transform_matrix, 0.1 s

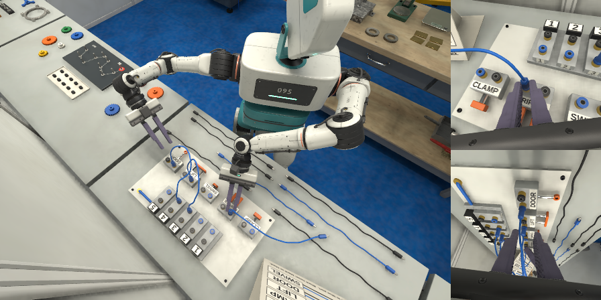R 328 -413 1000, 43 56 -70, -80 60 -1, 28. L 509 -112 917, 66 -4 -75, -6 -100 0, 14. Base. Camera 737 -93 1767, -48 -9 -87, -19 98 0
right matrix: -0.421 -0.797 0.433 0.328 -0.564 0.604 0.563 -0.413 -0.711 -0.007 -0.704 1.000; gripper: 0.028
left matrix: 0.746 -0.062 0.663 0.509 -0.045 -0.998 -0.042 -0.112 0.664 0.001 -0.748 0.917; gripper: 0.014
base: 0.000 0.000 0.000

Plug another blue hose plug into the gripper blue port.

right matrix: -0.422 -0.797 0.432 0.330 -0.563 0.604 0.564 -0.414 -0.710 -0.005 -0.704 0.999
left matrix: 0.763 -0.067 0.643 0.508 -0.051 -0.998 -0.044 -0.111 0.644 0.001 -0.765 0.905; gripper: 0.000
